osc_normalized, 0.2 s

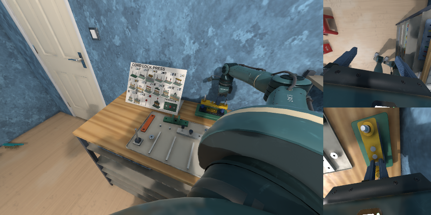R 305 -727 929, 0 0 -100, 43 -90 0, 12. L 365 301 1076, 17 3 -98, 17 -99 0, 110. Base. Head -42 38. Camera 93 -58 1360, 58 -53 -62, -67 -74 0

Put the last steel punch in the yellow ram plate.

[0.000, 0.000, 0.000, 0.000, 0.000, 0.000, 0.46, 0.000, 0.000, 0.000, 0.000, 0.000, 0.000, -0.99, 0.000, 0.000, 0.000, 0.000, 0.000]
